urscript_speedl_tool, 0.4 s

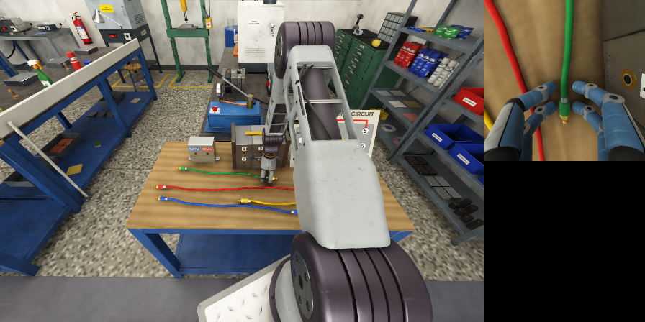R 124 711 601, 0 100 0, 14 0 99, 24, tips 18 -20 147, 18 21 146, -18 21 146, -18 -21 146. Base. Head -25 45. Camera 1547, 0 71 71, 100 0 0

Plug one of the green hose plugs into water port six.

speedl(in_tool([0.000, 0.000, 0.000, 0.00, 0.00, 0.00]), a=5)
rq_move(235)
set_thumb([0.000, 0.015, 0.000])
set_index([0.000, -0.012, 0.000])
set_middle([0.000, -0.012, 0.000])
set_ring([0.000, 0.013, 0.000])
set_base([0.000, 0.000, 0.000])
set_head([0.00, 0.00])
